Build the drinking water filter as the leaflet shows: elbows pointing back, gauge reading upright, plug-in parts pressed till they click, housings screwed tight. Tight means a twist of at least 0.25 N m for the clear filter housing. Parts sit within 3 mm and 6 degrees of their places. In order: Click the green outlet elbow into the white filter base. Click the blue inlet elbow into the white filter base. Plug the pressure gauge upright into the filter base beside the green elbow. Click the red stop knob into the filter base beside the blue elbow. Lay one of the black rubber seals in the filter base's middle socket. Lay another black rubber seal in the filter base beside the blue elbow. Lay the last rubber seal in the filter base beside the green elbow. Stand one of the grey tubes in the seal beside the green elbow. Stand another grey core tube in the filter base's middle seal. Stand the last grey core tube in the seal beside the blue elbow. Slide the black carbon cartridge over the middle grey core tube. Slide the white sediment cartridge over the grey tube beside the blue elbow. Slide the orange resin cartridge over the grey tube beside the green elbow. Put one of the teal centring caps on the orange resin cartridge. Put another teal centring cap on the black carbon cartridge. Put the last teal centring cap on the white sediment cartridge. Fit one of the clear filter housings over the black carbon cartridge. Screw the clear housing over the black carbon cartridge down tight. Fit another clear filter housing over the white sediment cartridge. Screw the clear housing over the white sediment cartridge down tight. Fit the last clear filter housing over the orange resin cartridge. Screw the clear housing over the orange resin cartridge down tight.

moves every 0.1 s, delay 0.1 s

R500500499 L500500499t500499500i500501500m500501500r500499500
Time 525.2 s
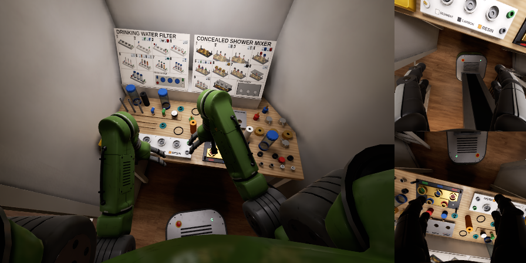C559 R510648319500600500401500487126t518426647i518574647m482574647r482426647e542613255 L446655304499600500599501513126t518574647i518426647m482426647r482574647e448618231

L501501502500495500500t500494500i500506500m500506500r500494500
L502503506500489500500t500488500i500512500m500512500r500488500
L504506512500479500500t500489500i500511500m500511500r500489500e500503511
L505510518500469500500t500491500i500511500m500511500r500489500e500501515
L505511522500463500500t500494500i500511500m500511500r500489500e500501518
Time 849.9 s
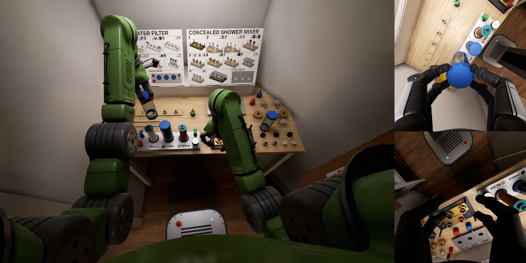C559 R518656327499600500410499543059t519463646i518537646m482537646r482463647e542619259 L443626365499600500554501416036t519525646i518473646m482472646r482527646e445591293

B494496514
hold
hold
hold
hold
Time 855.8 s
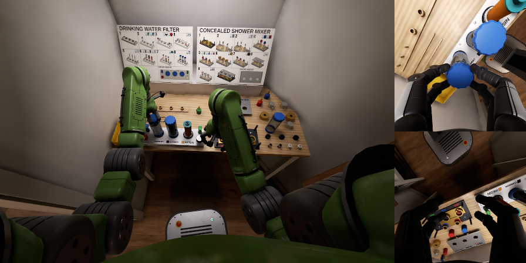C559 R518655326499600500410499543059t519463646i518537646m482537646r482463647e542619258 L443665363500600501550501414036t519525646i518474646m482473646r482527646e445616287

L499500498500536500500e500493501
L499500498500546500500
L499500498500551500500
L499500498500552500500
L499500498500552500500
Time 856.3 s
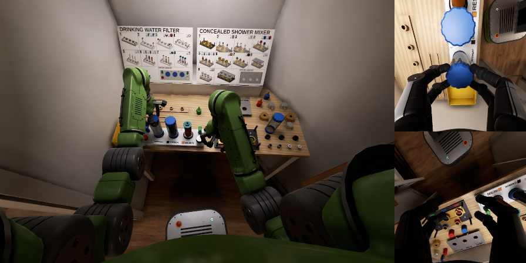C559 R518656326499600500410499543059t519463646i518537646m482537646r482463647e542620258 L442666363500600501473501404036t519525646i518473646m482473646r482527646e445614287

L499500498500551500500
L499500498500551500500
L499500498500552500500
L499500498500552500500
L499500498500551500500
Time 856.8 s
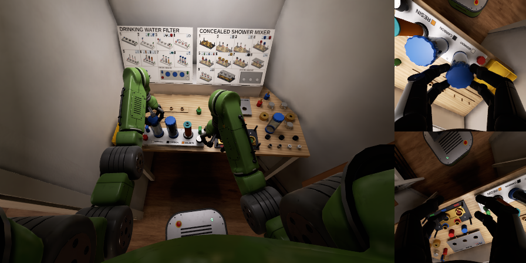C559 R518656326499600500410499543059t519463646i518537646m482537646r482463647e542620258 L442666363501600500406501466036t519525646i518473646m482473646r482527646e445611286

L499500498500551500500
L500501499500552501500
L500501498500551501500
L500500498500551500500
L500501498500551500500
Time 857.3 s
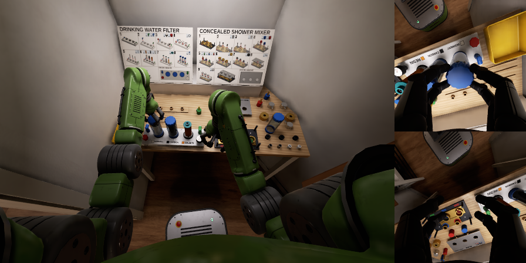C559 R518656326499600500410499543059t519463646i518537646m482537646r482463647e542620258 L442666364501600500417501556036t519525646i518474646m482473646r482527646e445608286

L499500498500552500500
L500500498500552500500
L500501498500551500500
L500501498500551500500
L500501498500552500500
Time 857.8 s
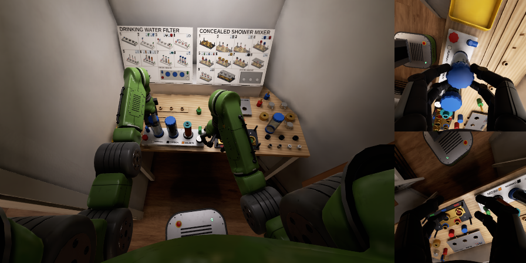C559 R518656326499600500410499543059t519463646i518537646m482537646r482463647e542620258 L442666364500600499497501600036t519525646i518474646m482473646r482527646e445604286

L500501498500552500500
L500501498500551500500
L500501498500551500500
L500501498500551500500e500502500
L500501498500552500500
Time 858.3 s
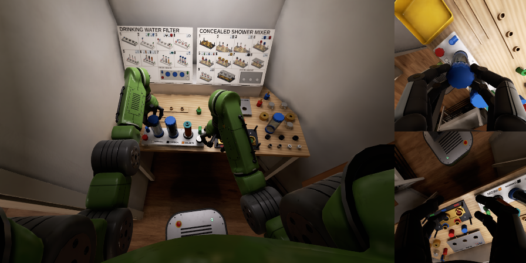C559 R518656326499600500410499543059t519463646i518537646m482537646r482463647e542620258 L443666364499600499579501561036t519525646i518474646m482473646r482527646e445601286

L500501498500552500500e500503500
L500501498500552500500
L500501498500550500500
L499501498500541500500
L499501498500529500500
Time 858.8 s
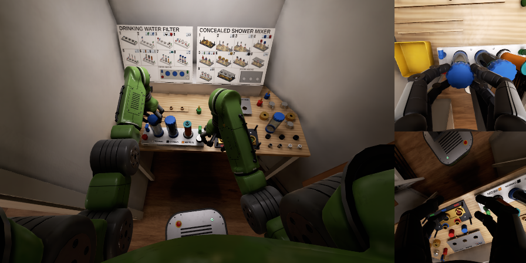C559 R518655326499600500410499543059t519463646i518537646m482537646r482463647e542619258 L443665364499600500597501477036t519525646i518474646m482473646r482527646e446600286

L499501498500516500500
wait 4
Lt499489497i500516496m500516496r500484496
Lt501500500i500501500m500501500r500499500
Lt500501500i500499500m500499500r500501500
Lt500501500i500499500m500499500r500501500
Lt499501500i500498500m500498500r500501500
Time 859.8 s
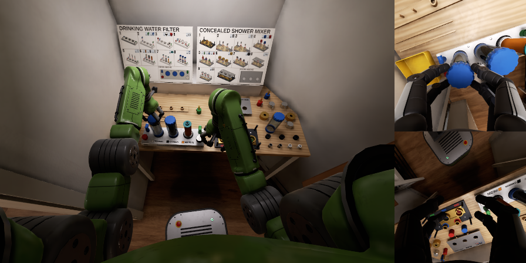C559 R518655326499600500410499543059t519463646i518537646m482537646r482463647e542619258 L443665364499600501593501463040t520528646i518472646m482471646r482529646e445599286

Lt499502500i500498500m500498500r500502500
Lt499507500i500494500m500494500r500506500
Lt499508500i500493500r500506500
Lr500504500
Lt500501500i500498500
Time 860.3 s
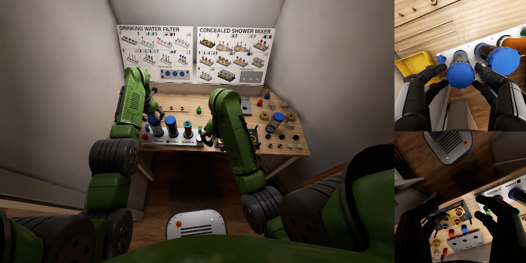C559 R518655326499600500410500543059t519463646i518537646m482537646r482463647e542619258 L443666363499600500593501464055t519536646i518465646m482465646r482535646e446599286

L501499499500494500500
L501499499500484500500
L500499499500470500500
L500498499500457500500
L500498499500449500500
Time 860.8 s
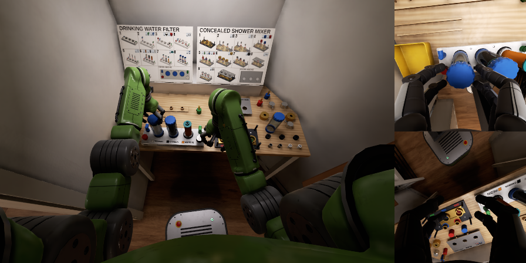C559 R518655326499600500410500543059t519463646i518537646m482537646r482463647e542619258 L443666363499600500600501504055t519535646i518464646m482465646r482535646e446601286

L500499499500446500500
L500499499500446500500
L500499499500446500500
L499499499500446500500
L499499498500446500500
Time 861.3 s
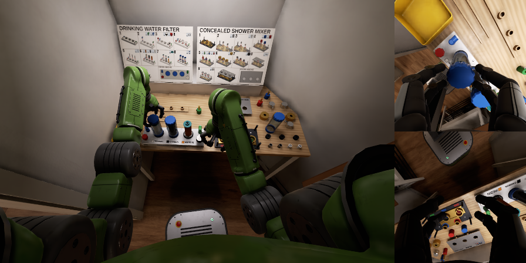C559 R518655326499600500410500543059t519463646i518537646m482537646r482463647e542619258 L442666364500600499551501586055t519535646i518464646m482465646r482535646e445606287

L500499498500446500500
L500499498500446500500
L501498499500446500500
L501498499500446500500
L500499499500446500500
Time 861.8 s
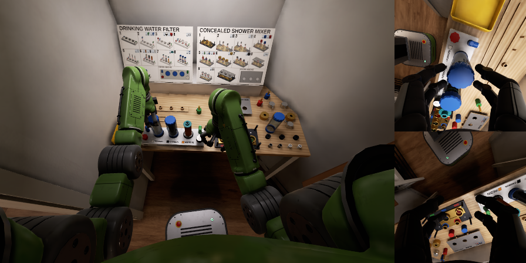C559 R518655326499600500410500543059t519463646i518537646m482537646r482463647e542619258 L442665364501600500456501590055t519535646i518464646m482465646r482535646e445610287

L500499499500446500500
L500499499500446500500
L500499499500446500500
L500499499500446500500
L500499499500446500500
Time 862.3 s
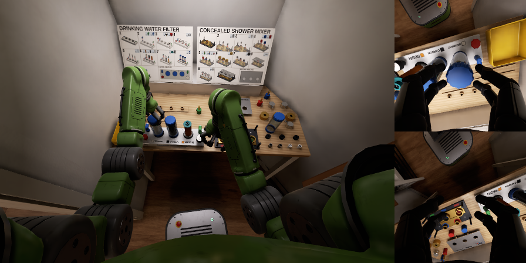C559 R518655326499600500410500543059t519463646i518537646m482537646r482463647e542619258 L442665364501600501401501512055t519535646i518464646m482465646r482535646e445615287

L500499499500446500500
L500500499500446500500
L500499499500446500500
L500499498500447500500
L501499498500446500500
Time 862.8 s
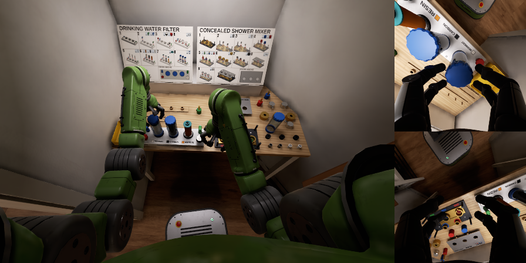C559 R518655326499600500410500543059t519463646i518537646m482537646r482463647e542619258 L442665363500600501435500424055t519535646i518464646m482465646r482535646e445618288

L501499499500446500500
L500499499500446500500
L500500499500446500500
L500500499500452500500
L500499499500463500500
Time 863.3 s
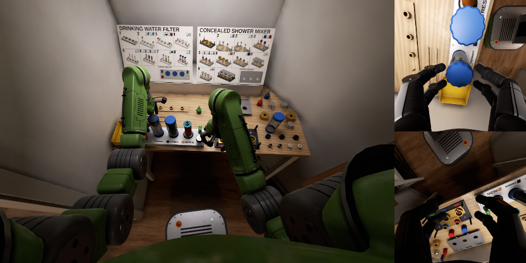C559 R518655326499600500410500543059t519463646i518537646m482537646r482463647e542619258 L442665363499600500526500403055t519535646i518464646m482465646r482535646e446621289

L500499499501476500500
hold
L501499498500498500500
hold
L500499499
hold
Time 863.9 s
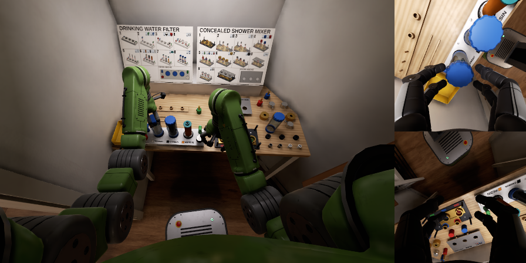C559 R518655326499600500410500543059t519463646i518537646m482537646r482463647e542619258 L442665363499600500546500411055t519535646i518464646m482465646r482535646e446622289

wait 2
Lt500495500i500505500m500505500r500495500
Lt500489500i500511500m500511500r500489500
Lt500488500i500511500m500511500r500489500
Lt500499500i500503500m500503500r500497500
Lt500492497i500515496m500513496r500488496
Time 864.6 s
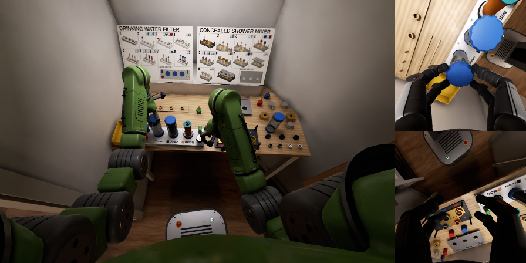C559 R518655326499600500410500543059t519463646i518537646m482537646r482463647e542619258 L442665363499600500546500411043t519529647i518470647m482471647r482528647e445621289

Lt500483494i500527491m500525491r500477492
Lt500479493i500531489m500529489r500473490
Lt499479492i500531488m500529489r500473489
L501499498500505500500m500528489
L501499499500515500500
L501499499500527500500r500474490
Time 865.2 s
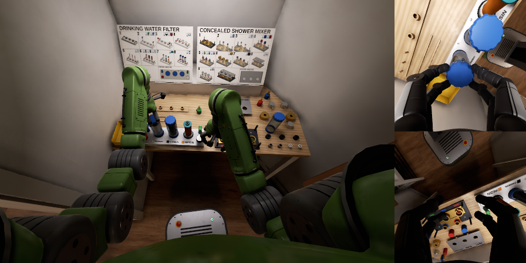C559 R518655326499600500410500543059t519463646i518537646m482537646r482463647e542619258 L442665363499600500541500409039t519527646i518471646m482474646r482525645e446621289

L500499498500539500500
L500499498500547500500
L500499499500550500500
L501499498500550500500
L501499498500549500500
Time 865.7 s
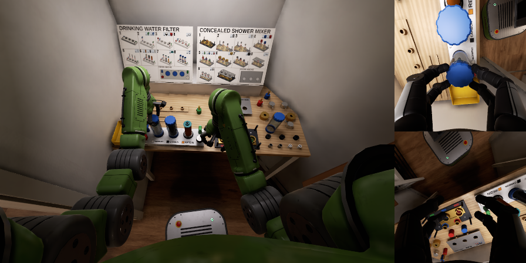C559 R518655326499600500410500543059t519463646i518537646m482537646r482463647e542619258 L442665363500600501466501406039t519527646i518471646m482474646r482525645e446620288

L501499498500549500500
L500499498500549500500
L500499497500549500500
L501499497500549500500
L500499497500550500500
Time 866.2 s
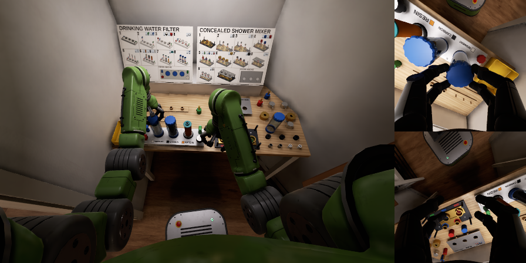C559 R518655326499600500410500543059t519463646i518537646m482537646r482463647e542619257 L442665363501600501405501469039t519527646i518472646m482473646r482525645e445617287

L500499497500549500500
L500499497500549500500
L499499496500549501500e500491500
Re500500502 L499499496500549500500e500490499
L499499497500549500500
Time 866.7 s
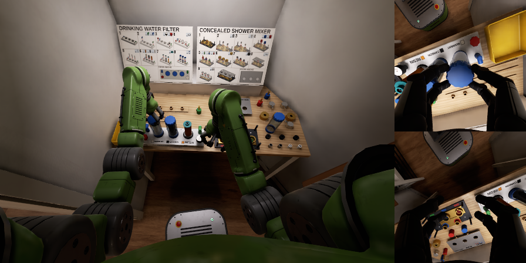C559 R518656326499600500410500543059t519463646i518537646m482537646r482463647e542620257 L442667364501600500417501555039t519527646i518472646m482474646r482526645e445614286

L499499497500550500500
L499499496500550500500
L498499496500549500500
L498499497500549500500
L498499497500549500500
